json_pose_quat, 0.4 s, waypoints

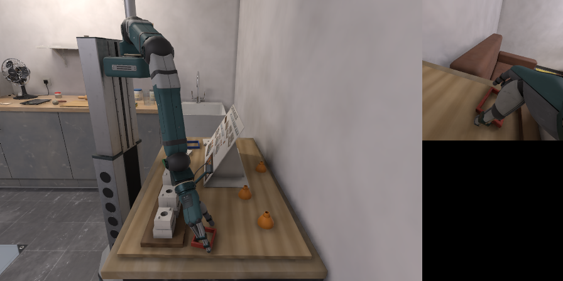R 512 -455 38, 49 7 -87, 14 -99 0, 58, tips 15 -3 125, 15 97 126, 6 44 74. Base. Camera 626 -952 528, -21 91 -36, 97 24 2
{"arm": {"position": [0.512, -0.455, 0.038], "rotation": [0.018, -0.964, -0.070, -0.258], "gripper": 0.058, "thumb": [0.015, -0.003, 0.125], "index": [0.015, 0.097, 0.126], "middle": [0.006, 0.044, 0.074]}, "base": [0.000, 0.000, 0.000]}

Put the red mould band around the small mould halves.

{"arm": {"position": [0.512, -0.455, 0.031], "rotation": [0.018, -0.963, -0.070, -0.258], "thumb": [0.015, -0.001, 0.125], "index": [0.015, 0.095, 0.126], "middle": [0.006, 0.044, 0.073]}}
